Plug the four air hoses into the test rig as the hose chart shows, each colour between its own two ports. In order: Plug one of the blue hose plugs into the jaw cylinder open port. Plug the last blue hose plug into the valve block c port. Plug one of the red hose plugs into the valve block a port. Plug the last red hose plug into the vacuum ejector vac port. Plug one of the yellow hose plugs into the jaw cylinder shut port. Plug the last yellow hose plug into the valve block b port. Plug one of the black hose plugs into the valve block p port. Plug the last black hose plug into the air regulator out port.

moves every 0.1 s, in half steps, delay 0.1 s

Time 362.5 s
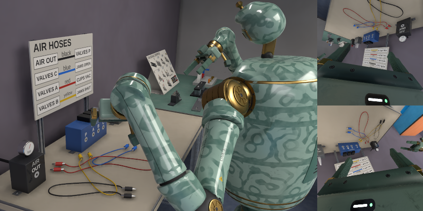C519 R537569548437566459531473409110e610583604 L473582441475561575404496471110e528605379

hold
R501494498e506490502 L501494498e504492495
R501482498e516468505 L501482498e510474487
R504468498e525446504 L502468497e513454483
R504454498502500501500e524436501 L504456498e511444483
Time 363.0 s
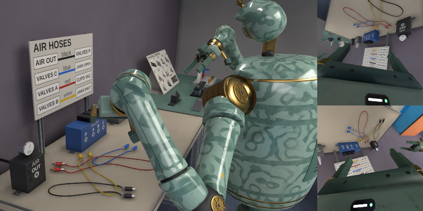C519 R537566548437566459531473409110e611580604 L473580441475561575404496471110e528603377

R503446500e520430500 L503446500502500501500e505440484
R500450500e516436499 L500448500e501444486
R500462500e512452497 L500460500e503454490
R499464502e514456495 L500464500e503458492
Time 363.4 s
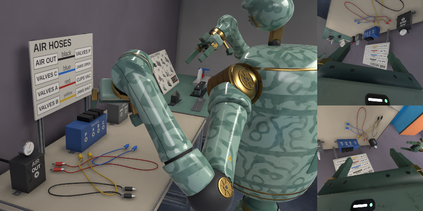C519 R538555547437566459531474409110e616565604 L473569441475560576404496471110e530590374

R502460501e514452495 L500462500e503454492
R503460500e512450497 L500460500e502452491
R500464500e511456496 L500464500e502458494
R499464502e511456496 L500464500e502458494
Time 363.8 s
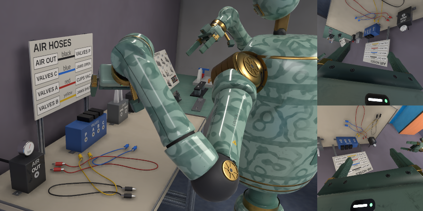C519 R538547548437566460531474409110e619555604 L473560441475560576404496471110e530580372

R499468502e512454497 L500466500e505456494
R500476500e515460497 L500476500498500499500e509462495
Re511476499 Le508476496
R500498500500500500500
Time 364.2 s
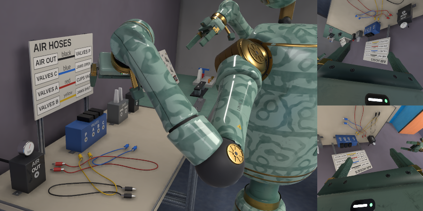C519 R537541548437566459531474409110e622544603 L473555441475561575404497471110e532570370

hold
hold
hold
R503498500
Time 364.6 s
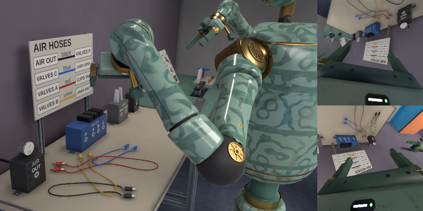C519 R537541548437566459531474409110e622544603 L473555441475561575404497471110e532570370

B502499501
B506496502
B510493504
B514490505
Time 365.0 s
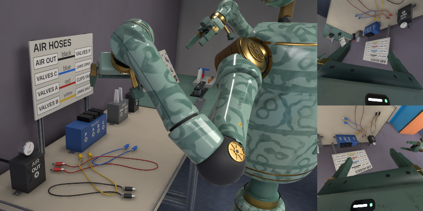C519 R536541550437566459532474409110e620544606 L473555443475561575404497471110e532570373

R500500503 B518488507
B522486508
B525484509
B527482510
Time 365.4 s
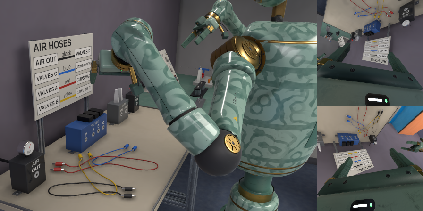C519 R532541558438566458534474410110e616544614 L471555449473561575405497469110e532570379

B530480511
B531479512
B532479513
B533478513
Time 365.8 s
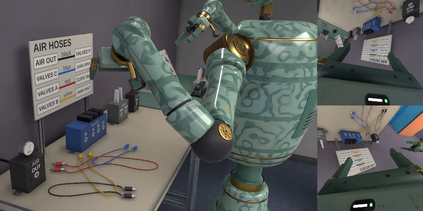C519 R525541573440566455537474411110e605544633 L468555462470561573406497465110e531570395

B533478512
B533479512
B532479512
B530480511
